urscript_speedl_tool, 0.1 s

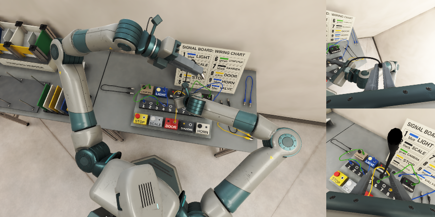R 93 908 414, -16 82 55, 96 0 28, 60. L 118 548 344, 85 51 -13, 46 -84 -27, 13. Base. Camera 1157, 0 94 35, 100 0 0

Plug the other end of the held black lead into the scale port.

speedl(in_tool([0.000, 0.000, 0.000, 0.00, 0.02, -0.01]), a=5) # right
rq_move(216) # right
speedl(in_tool([0.000, 0.000, 0.000, 0.00, 0.00, 0.00]), a=5) # left
rq_move(255) # left
set_base([0.000, 0.000, 0.00])
